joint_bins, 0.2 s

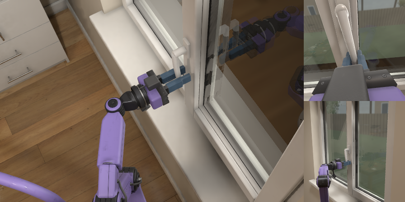R joints -38 23 -33 132 -95 62 94, 382 -40 1365, 69 -73 0, -72 -68 10, 21. Camera -186 -200 2408, 40 19 -90, 28 -96 -8

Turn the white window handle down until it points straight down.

126 126 134 124 128 132 147 0
